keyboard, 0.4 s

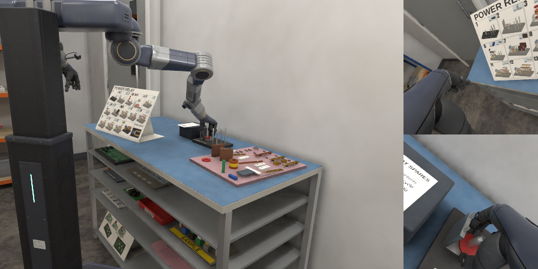R 45 392 1483, 4 100 3, 76 -5 65, 31, tips 14 23 124, 24 68 125, 6 70 125, -11 43 56, -22 42 51. L -684 162 1508, 0 100 0, -8 0 -100, 96, tips 15 12 123, 21 -106 124, 4 -106 125, -13 -107 122, -28 -104 102. Base. Camera 428, 1 25 97, 100 -4 0

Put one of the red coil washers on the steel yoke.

R> r1 z4 thumb -1 -14 2 index 1 8 1 middle 0 8 2
